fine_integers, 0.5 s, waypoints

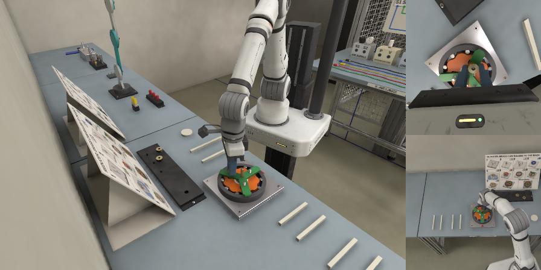R 536 102 78, 1 0 -100, -69 -72 -1, 24. Camera 1033 437 619, -61 -55 -56, -65 76 -4
53607,10219,7841,-29111,11741,-145,2353

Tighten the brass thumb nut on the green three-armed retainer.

53573,10301,7810,-18678,25108,-116,1329
